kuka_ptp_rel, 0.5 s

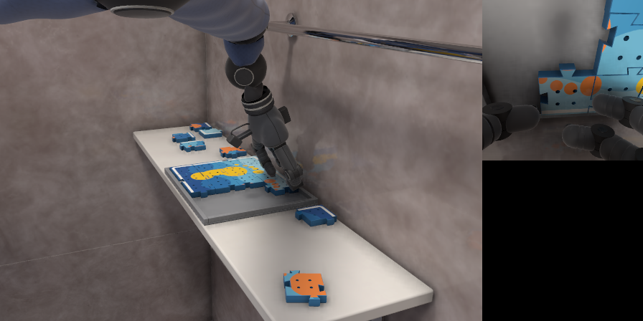R joints 98 47 -105 108 -62 -15 61, 844 -228 34, 40 11 -91, 2 99 12, 35, tips 0 -33 159, 15 38 165, -15 11 157. Torso joints 578. Base. Camera 393 -1073 403, 36 87 -33, 92 -38 0

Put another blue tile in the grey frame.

PTP_REL {A1 1.48, A2 4.59, A3 0.91, A4 0.12, A5 0.15, A6 6.18, A7 -13.08}
GRIP(54.3)
SET_thumb({thumb_x 0.0, thumb_y -3.0, thumb_z 2.1})
SET_index({index_x 0.0, index_y -0.2, index_z 0.1})
SET_middle({middle_x 0.0, middle_y 22.9, middle_z 6.4})
SET_base({forward -0.1, left -0.1, turn_left -0.05})
